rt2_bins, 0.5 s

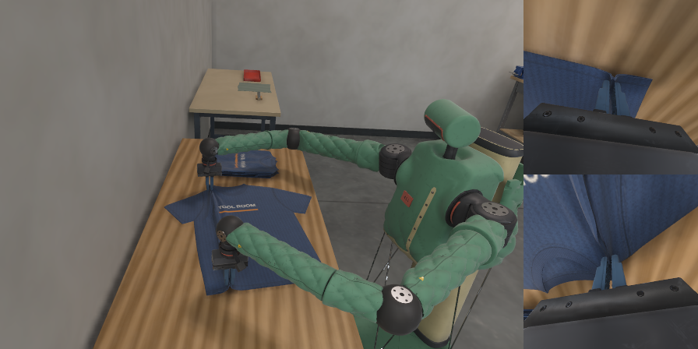R 840 -574 33, 0 0 -100, 99 -11 0, 6. L 905 36 34, 0 0 -100, 99 -10 0, 7. Base. Camera 1146 881 910, -32 -82 -47, -94 33 6

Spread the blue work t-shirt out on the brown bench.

0 128 129 168 128 128 128 243 128 128 169 128 128 128 241 128 128 128
